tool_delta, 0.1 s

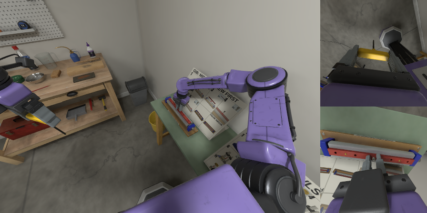R 135 598 493, 0 100 0, -74 0 67, 18. L -360 276 188, 0 100 0, 97 0 -26, 83. Base. Camera 688, 0 76 65, 100 0 0

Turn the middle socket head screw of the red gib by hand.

R500500499500500431500 L500500500500500500490 B500500500
